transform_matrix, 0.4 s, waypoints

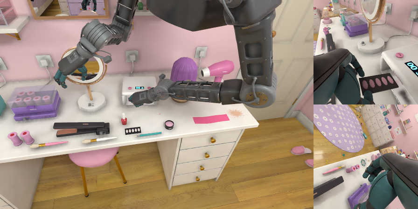R 397 -125 298, 6 -39 -92, 99 12 1, 60, tips 15 9 124, 24 84 125, 6 84 125, -10 40 66. L 120 -97 93, -20 -43 -88, -90 44 -1, 22, tips 17 -21 107, 17 -71 108, 6 -45 63, -10 -43 56. Base. Camera 438 561 730, -40 -63 -66, -86 51 4
right matrix: -0.109 0.992 0.060 0.397 0.913 0.124 -0.389 -0.125 -0.394 0.012 -0.919 0.298; gripper: 0.060; thumb: 0.015 0.009 0.124; index: 0.024 0.084 0.125; middle: 0.006 0.084 0.125; ring: -0.010 0.040 0.066
left matrix: -0.390 -0.899 -0.202 0.120 -0.788 0.439 -0.431 -0.097 0.476 -0.009 -0.879 0.093; gripper: 0.022; thumb: 0.017 -0.021 0.107; index: 0.017 -0.071 0.108; middle: 0.006 -0.045 0.063; ring: -0.010 -0.043 0.056
base: 0.000 0.000 0.000

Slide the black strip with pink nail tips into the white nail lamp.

right matrix: -0.109 0.992 0.060 0.397 0.913 0.124 -0.389 -0.125 -0.393 0.012 -0.919 0.298; thumb: 0.014 0.008 0.124
left matrix: -0.377 -0.902 -0.213 0.116 -0.780 0.433 -0.453 -0.111 0.500 -0.005 -0.866 0.050; gripper: 0.007; thumb: 0.017 -0.028 0.105; index: 0.018 -0.063 0.106
